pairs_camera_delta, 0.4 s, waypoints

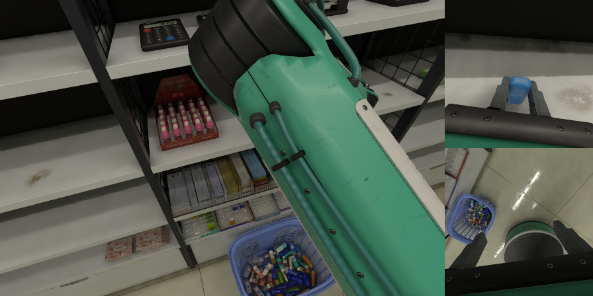R 692 35 453, 7 72 69, 88 29 -39, 110. L 281 -158 671, -2 -32 95, 100 -9 -1, 30. Camera 1234, -7 -72 -69

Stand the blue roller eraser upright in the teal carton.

R: position x=+0 y=+0 z=+0 rotation rx=+0.1 ry=+0.0 rz=+0.0 | L: position x=+15 y=+75 z=-60 rotation rx=-0.4 ry=-2.9 rz=-2.7 grip=-6
